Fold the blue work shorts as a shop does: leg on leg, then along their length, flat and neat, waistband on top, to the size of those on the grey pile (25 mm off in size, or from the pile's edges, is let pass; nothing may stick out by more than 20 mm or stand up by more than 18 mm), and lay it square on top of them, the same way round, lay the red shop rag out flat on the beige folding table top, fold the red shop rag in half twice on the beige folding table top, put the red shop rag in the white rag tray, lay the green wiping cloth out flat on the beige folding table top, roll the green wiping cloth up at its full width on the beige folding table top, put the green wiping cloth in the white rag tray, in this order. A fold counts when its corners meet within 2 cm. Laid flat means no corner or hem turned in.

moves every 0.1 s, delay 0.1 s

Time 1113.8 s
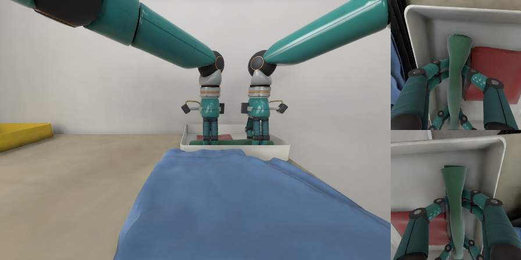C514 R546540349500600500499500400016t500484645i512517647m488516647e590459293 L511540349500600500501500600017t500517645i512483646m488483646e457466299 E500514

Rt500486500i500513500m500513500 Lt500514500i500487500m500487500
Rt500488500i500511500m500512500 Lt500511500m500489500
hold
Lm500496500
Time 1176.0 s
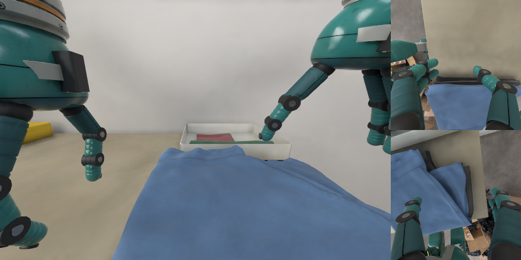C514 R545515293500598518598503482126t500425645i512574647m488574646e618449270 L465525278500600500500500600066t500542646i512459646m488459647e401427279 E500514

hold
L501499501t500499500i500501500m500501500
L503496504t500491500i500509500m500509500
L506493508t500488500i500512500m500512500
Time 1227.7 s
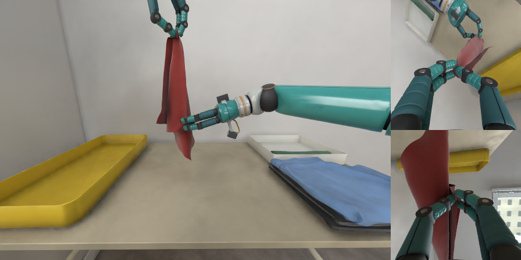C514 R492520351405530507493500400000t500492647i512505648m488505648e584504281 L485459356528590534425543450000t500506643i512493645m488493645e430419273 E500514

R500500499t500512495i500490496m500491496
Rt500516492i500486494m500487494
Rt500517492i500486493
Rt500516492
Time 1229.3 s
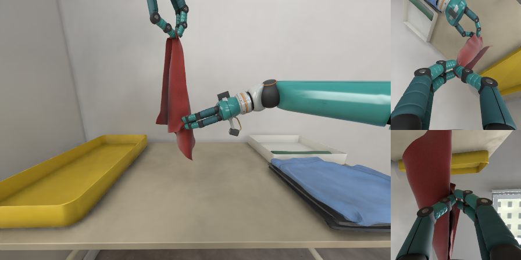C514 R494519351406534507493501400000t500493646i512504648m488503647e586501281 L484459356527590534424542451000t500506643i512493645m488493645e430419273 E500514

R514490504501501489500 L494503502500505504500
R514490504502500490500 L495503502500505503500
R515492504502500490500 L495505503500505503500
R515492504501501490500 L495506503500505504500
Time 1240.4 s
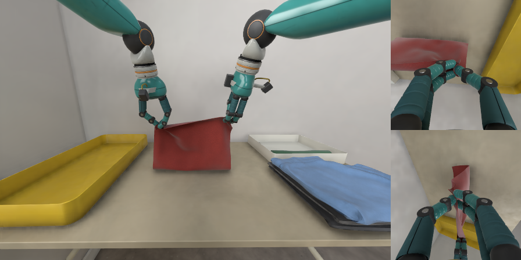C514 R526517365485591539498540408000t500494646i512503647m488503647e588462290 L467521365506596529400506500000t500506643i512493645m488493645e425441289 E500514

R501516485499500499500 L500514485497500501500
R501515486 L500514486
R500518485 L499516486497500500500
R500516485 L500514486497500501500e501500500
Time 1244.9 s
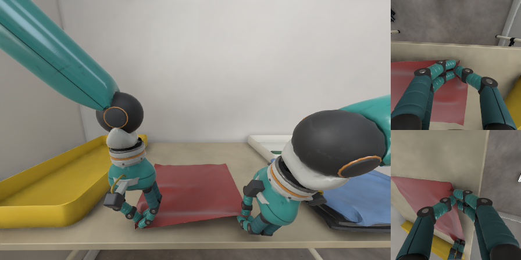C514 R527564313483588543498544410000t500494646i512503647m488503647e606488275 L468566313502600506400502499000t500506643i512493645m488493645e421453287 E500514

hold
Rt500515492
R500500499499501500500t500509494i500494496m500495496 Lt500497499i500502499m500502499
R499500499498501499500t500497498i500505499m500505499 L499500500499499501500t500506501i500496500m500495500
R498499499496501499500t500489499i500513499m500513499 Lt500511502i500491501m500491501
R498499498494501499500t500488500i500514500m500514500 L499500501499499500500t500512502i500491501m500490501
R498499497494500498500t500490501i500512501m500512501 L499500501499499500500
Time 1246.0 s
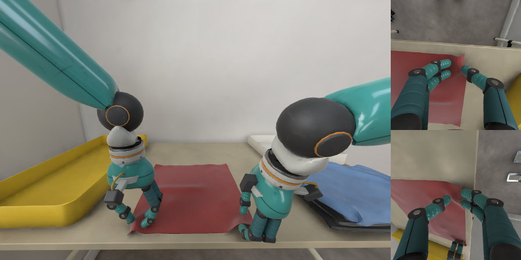C514 R526564311487594532497532405019t500481646i512518647m488517647e603485277 L466566313501600503400501497018t500518645i512483647m488483647e420454287 E500514

R499500498494501498500 L496501500
R500500498492498497500 L495501500499499500500
R502501498491495496500 L494501500
R503501498491494496500 L494501500
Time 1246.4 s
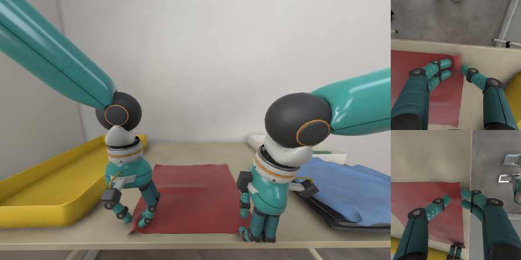C514 R526564310491597523499523403018t500482645i512517647m488517647e600484279 L465566313500600502400500495018t500518646i512483647m488483647e419454286 E500514

R503501498491494496500e492493506 L493502500
R504502497492494496500 L493502500
R504502497493495496500 L494501500
R505502497494496497500 L495500499
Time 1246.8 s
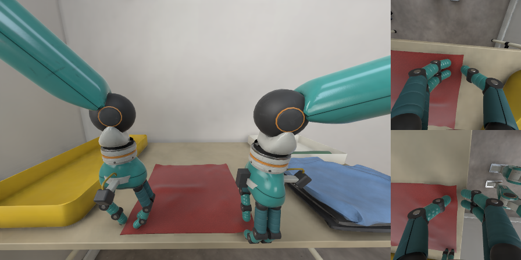C514 R528565308495599509509510401018t500482645i512517647m488517647e597481281 L462566313500600502400500495018t500518646i512483647m488483647e417454286 E500514

R505502496496496498500 L494500499
R505501495497496499500 L494500499
R504501496497496499500 L494500499
R502500498498497499500 L496499499e493502498
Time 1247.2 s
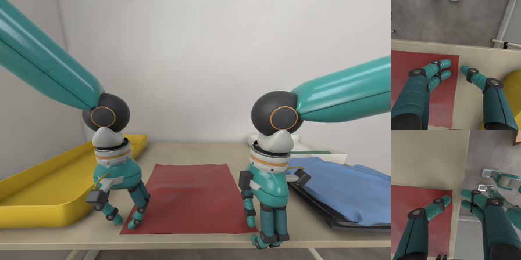C514 R530566306498600502515503401018t500482645i512517647m488517647e597481282 L459566313500600502400500495018t500518646i512483647m488483647e415454285 E500514

R501497500499498499500 L497498500
R501494500 L498494500
R501491500 L499490500
R501490500 L500489501501502500500
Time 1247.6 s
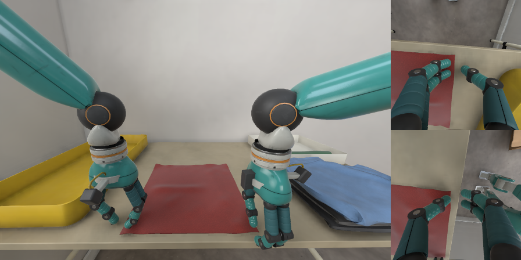C514 R531564306500600500519500402018t500482645i512517647m488517647e597480282 L458565313500600502400500495018t500518646i512483647m488483647e412454284 E500514

R500491500501501500500 L500490501501505500500
R499492501503502500500 L500492501501508501500
R499492502504503501500 L501492502501511501500
R499492503504503501500 L502492503502512501500
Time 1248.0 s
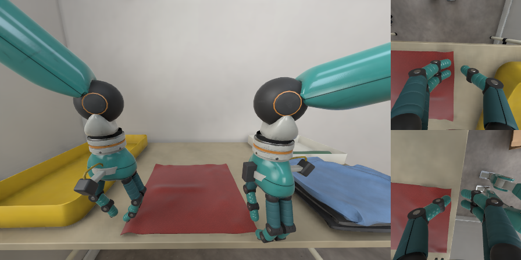C514 R531560306500600502517502402018t500482645i512517647m488517647e598478282 L458561313500600503400500502018t500518646i512483647m488483647e411451283 E500514

R499492504503503500500 L503492503502512501500
R499493506503503500500 L504492503502512501500
R498494507504503500500 L504493504502512501500
R497494507504503500500 L504493504502512501500
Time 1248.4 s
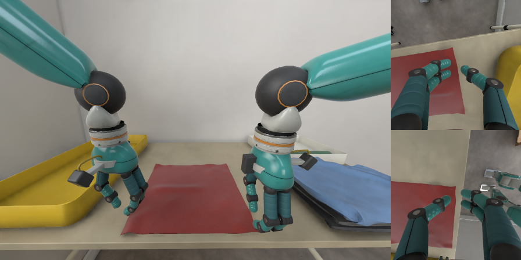C514 R530557308499600508513508401018t500482645i512517647m488517647e599476281 L459557314499600506402498521018t500518646i512483647m488483647e411449283 E500514

R497493507504503500500 L506492505502512501500
R497493508504503501500 L507492506502512500500
R496494509504503501500 L507492506502512500500
R497495509503503500500 L505494505501510501500
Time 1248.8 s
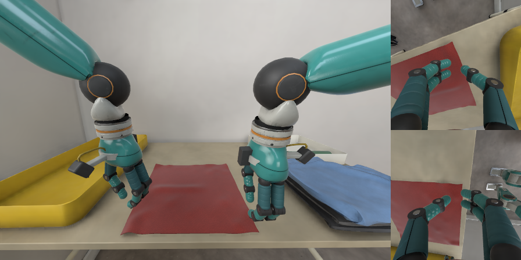C514 R529554311499599514508514401018t500482645i512517647m488517647e598475282 L462554317500600509408496539018t500518646i512483647m488483647e412448282 E500514

R498496506502502500500 L504496504501507501500
R499498503 L503498502
L501499500500501500500
L500500500
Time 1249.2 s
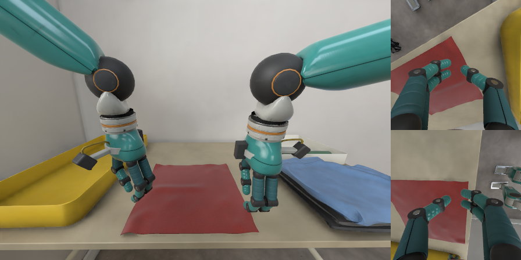C514 R528552314499599517505517402018t500482645i512517647m488517647e597474282 L463552318500599511413495548018t500518646i512483647m488483647e413447283 E500514

hold
L500500500
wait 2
R499500503501500500500t500492500i500508500m500509500 L501500502501504501500t500508500i500492500m500492500
R498501506t500484500i500516500m500516500 L502501504502508502500t500516500i500484500m500484500
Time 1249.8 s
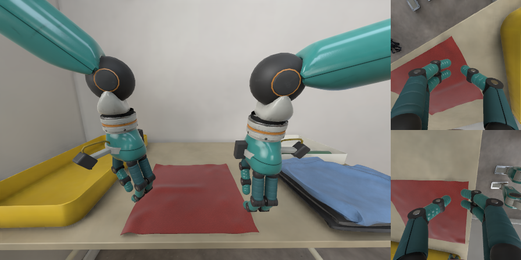C514 R528552314499599517505517402018t500482645i512517647m488517647e597474282 L463552318500599511413495549018t500518646i512483647m488483647e412447283 E500514

R497500509502501500500 L503501506502512502500
R497500510 L503500507502514503500e507499502
R497500510502500500500 L503500507503515503500
R497500509502500500500 L504501506503516503500
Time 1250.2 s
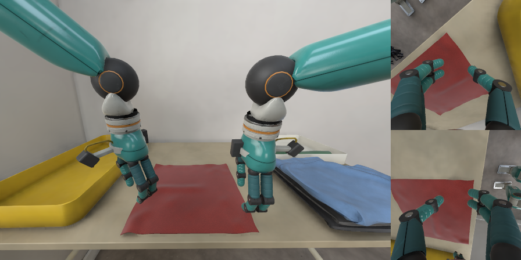C514 R527552318499598519504519402048t500467645i512532647m488531647e595475283 L464552321499599514422490562047t500533646i512468647m488469647e414448283 E500514

R497500508502501500500 L503502505503516504500
R497500508503501500500 L503501505503515504500
R497500507 L502501504503515503500
R498501507502500500500 L502501503503515503500e504497501
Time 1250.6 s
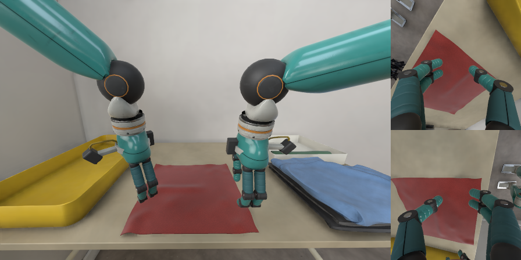C514 R526553322499597523503523403050t500466645i512533647m488533647e593475284 L466552324497598519440483578050t500534646i512467647m488467647e417448284 E500514

R498501506503500501500e498499501 L501502503503515503500
R498502504 L502502502503516503500
R498500504502501500500 L502501502503516503500
R499502503502501500500 L501503501503515504500
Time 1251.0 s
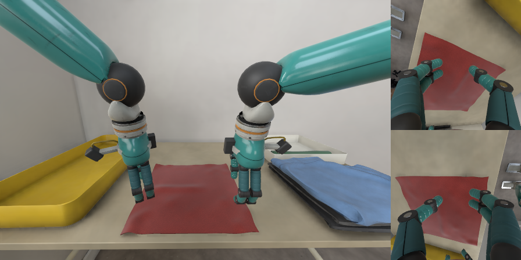C514 R525553324499597526503526403050t500466645i512533647m488533647e592475284 L467553325498597524461477589050t500534646i512467647m488467647e418447284 E500514

R499501503503500500500 L501502502503515504500
R499501502502500500500 L501502501503516503500
R499502501502501500500 L500503500503516503500
R500503500503501500500 L499504500504514503500
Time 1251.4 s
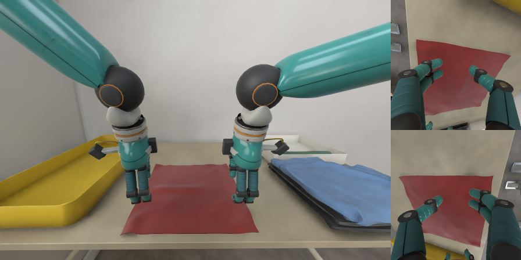C514 R524553326499596529502529404050t500466645i512533647m488533647e592476285 L467554326499596529485472595050t500534646i512467647m488467647e418447285 E500514

R500506499507500500500 L500507499507508502500
R501510498511500500500 L500511497511503501500
R501513497512500500500 L500513496513500500500
R500512497511500500500 L500512497512499500500
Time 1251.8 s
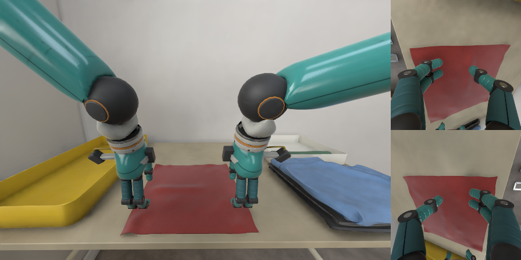C514 R524556326499592539502539408050t500466645i512533647m488533647e593478284 L467557325500592539499461592050t500534646i512467647m488467647e418450285 E500514

R499510498507500500500 L500510499507500500500e501512503
R499508499504500501500 L500508500503500500500
R500507499 L500507500
R501506500 L500506499501500500500
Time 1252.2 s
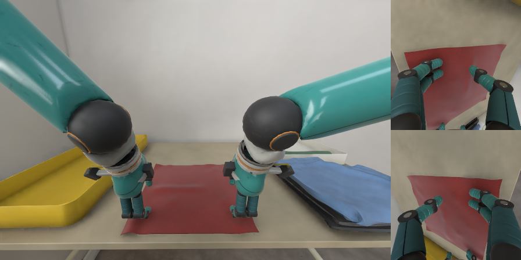C514 R524560325499587549501549413050t500466645i512533647m488533647e593483283 L467562325499587549499451587050t500534646i512467647m488467647e418455286 E500514

R501504500 L500504500
hold
R500501500501500500500
L500501500
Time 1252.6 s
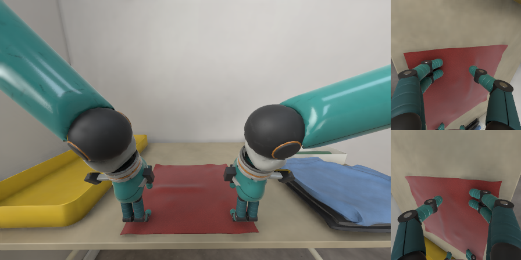C514 R524562325498587550501550413050t500466645i512533647m488533647e593484283 L467563325499587550499450586049t500534646i512468646m488467647e418457287 E500514

hold
L500501500m500499500
Li500498500
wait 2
R500500500 Lm500498500
R500501500 L500501499i500497501
R500501499
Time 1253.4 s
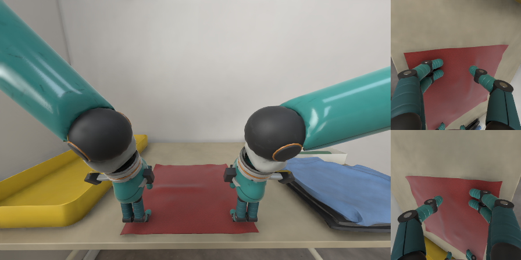C514 R524563325498586550501550414050t500466645i512533647m488533647e593484283 L467563325499587550499450587049t500534646i512468646m488468646e418457287 E500514

R500501498 L500500498
R500501497 L500500497
R500500496 L500501496i500496501m500498501
R500500495 L500501495
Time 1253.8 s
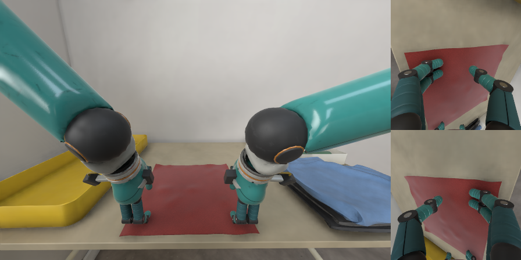C514 R524563324498586550501550414050t500466645i512533647m488533647e593485283 L467563324499587550499450586049t500534646i512468647m488467646e418457287 E500514

R500500495 L500501494
R501500493 L499501493
R501500492 L499500491
R500500491 L500500490i500496500
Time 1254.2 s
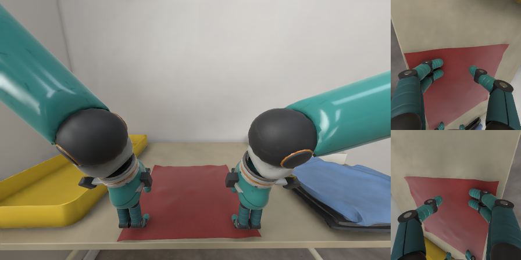C514 R524563321498586550501550414050t500466645i512533647m488533647e594485283 L467563321499587550499450587049t500534646i512468647m488467647e418457287 E500514

R500500490 L501501490i500496500m500498500
R500500489 L500501489
R500500488 L500501488
R500500489 L500501490
